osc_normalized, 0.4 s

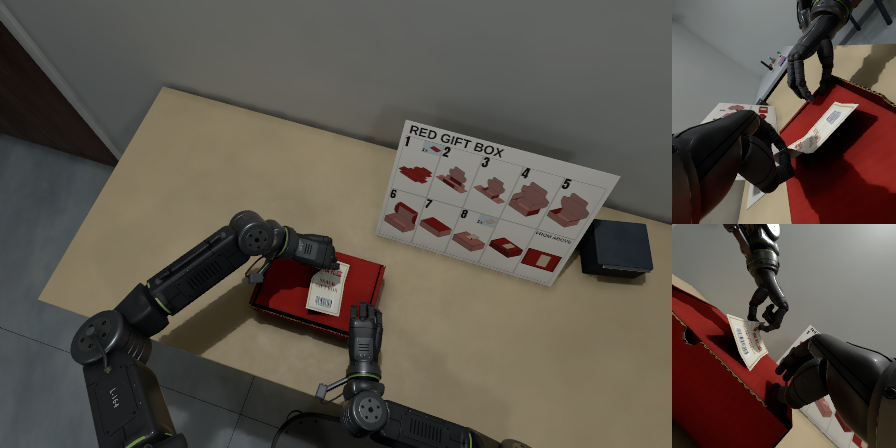R 418 42 90, 63 11 -77, 76 13 64, 12, tips 13 29 103, 18 53 105, 3 53 105, -10 54 102, -23 55 92. L 505 124 111, 18 -23 -96, 4 97 -22, 0, tips 14 -34 90, 16 -42 92, 5 -38 53, -9 -36 47, -18 -35 43. Base. Camera 220 43 1027, 38 8 -92, 21 -98 0

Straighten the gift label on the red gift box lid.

[0.000, 0.000, 0.000, 0.000, 0.000, 0.000, -0.02, 0.000, 0.006, 0.000, 0.000, 0.000, 0.000, 0.000, 0.000, 0.000, 0.000, 0.000, 0.000, 0.000, 0.000, 0.000, 0.025, 0.002, -0.059, 0.003, 0.101, -0.025, 0.99, 0.000, 0.000, 0.000, 0.000, 0.000, 0.000, 0.000, 0.000, 0.000, 0.000, 0.000, 0.000, 0.000, 0.000, 0.000, 0.000, 0.000, 0.000]
